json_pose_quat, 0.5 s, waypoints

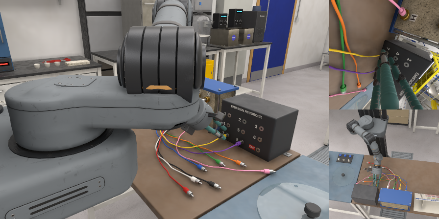R 637 178 50, 76 -1 -65, 34 86 38, 28. Base. Camera -1 -369 473, 53 76 -37, 82 -57 0
{"arm": {"position": [0.637, 0.178, 0.050], "rotation": [0.405, 0.244, 0.875, 0.105], "gripper": 0.028}, "base": [0.000, 0.000, 0.000]}

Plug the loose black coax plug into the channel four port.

{"arm": {"position": [0.535, 0.131, 0.074], "rotation": [0.418, 0.476, 0.774, -0.011]}}
